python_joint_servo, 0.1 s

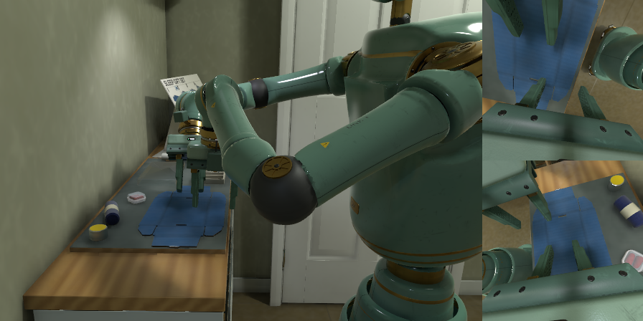R joints 85 31 -83 92 -98 65 -56, 527 -8 62, -2 64 -77, 100 2 -1, 37. L joints 72 21 -63 106 119 -142 40, 470 73 58, 5 0 -100, -100 -1 -5, 64. Torso joints 253. Base. Camera 424 818 349, -1 -96 -26, -100 1 1
right.servo_j([1.481, 0.540, -1.445, 1.607, -1.719, 1.142, -0.973])
right.gripper.move(0.037)
left.servo_j([1.260, 0.366, -1.107, 1.856, 2.075, -2.477, 0.693])
left.gripper.move(0.064)
torso.move(0.253)
base.move(0.000, 0.000, 0.000)

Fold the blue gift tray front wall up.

right.servo_j([1.477, 0.538, -1.446, 1.601, -1.718, 1.139, -0.978])
left.servo_j([1.252, 0.364, -1.104, 1.852, 2.065, -2.476, 0.686])
